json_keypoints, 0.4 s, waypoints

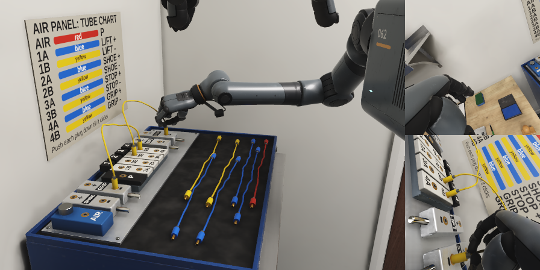R 597 -469 66, 48 -32 -82, 83 45 32, 0, tips 14 39 107, 24 52 109, 6 44 64, -14 42 57. L 421 332 441, 0 0 -100, -100 0 0, 96, tips 17 13 122, 29 -106 123, 6 -107 125, -18 -107 121. Base. Camera 460 652 453, 1 -94 -35, -100 -1 0
{"right": {"points": [539.2, -431.5, 164.2, 588.7, -473.9, 63.0, 605.4, -464.8, 69.3], "thumb": [14.3, 39.0, 106.5], "index": [24.3, 51.6, 108.8], "middle": [5.6, 44.4, 64.3], "ring": [-13.5, 42.5, 57.1]}, "left": {"points": [421.2, 332.0, 561.4, 363.4, 331.8, 441.2, 479.4, 331.8, 441.5], "thumb": [16.9, 12.6, 122.0], "index": [29.1, -106.0, 123.5], "middle": [5.6, -106.9, 124.6], "ring": [-18.0, -107.0, 121.0]}, "base": [0.0, 0.0, 0.000]}

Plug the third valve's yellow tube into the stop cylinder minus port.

{"right": {"points": [525.6, -418.1, 180.2, 571.2, -462.6, 77.5, 595.7, -449.3, 86.8], "thumb": [17.5, 28.9, 108.3], "index": [25.5, 63.9, 108.5], "middle": [5.6, 43.8, 76.1], "ring": [-13.3, 39.7, 66.1]}, "left": {"points": [421.3, 331.5, 561.2, 363.2, 331.5, 441.3, 479.2, 331.5, 441.2]}}
